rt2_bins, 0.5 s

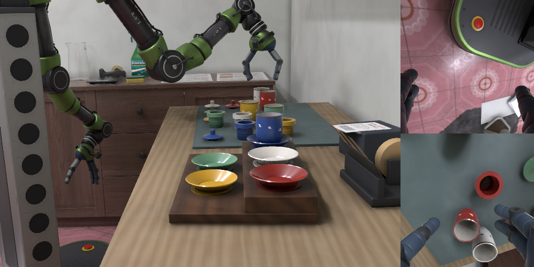R 622 -354 920, 0 0 -100, -49 87 0, 73, tips 0 -46 145, 12 44 147, -12 44 146. L 218 279 484, -28 -11 -95, -92 -23 30, 126, tips 0 75 145, 12 -74 147, -12 -74 147. Base. Camera -596 -1468 1114, 62 75 -23, 76 -65 -3

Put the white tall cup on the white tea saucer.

0 185 182 121 128 128 162 105 128 128 128 128 128 128 128 128 128 128 128 128 128 128 128 0 128 128 128 128 128 128 128 128 128 128 128 128
